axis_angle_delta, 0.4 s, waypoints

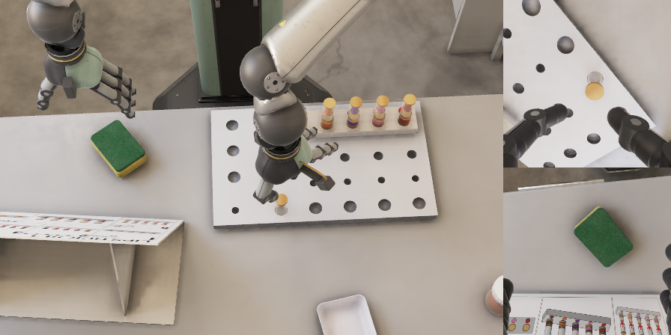R 451 -252 1076, 0 0 -100, 0 100 0, 126, tips 0 -75 145, 23 74 147, 0 74 147, -23 74 147. L 588 78 1015, -5 4 -100, 72 -69 -6, 34, tips 0 27 145, 23 -103 129, 0 -25 147, -23 -102 130. Base. Camera 1197 31 2255, -46 0 -89, 3 100 -2

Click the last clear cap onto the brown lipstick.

right position: 0.0 0.0 0.0; rotation: -0.28 -0.56 0.78 0.1
left position: 0.4 -0.4 -3.6; rotation: -0.23 -0.96 0.16 0.5; gripper: 3.4; thumb: 0.0 0.0 0.0; index: 0.0 0.0 0.0; middle: 0.0 0.0 0.0; ring: 0.0 -0.1 -0.1
base: 0.0 0.0 0.0
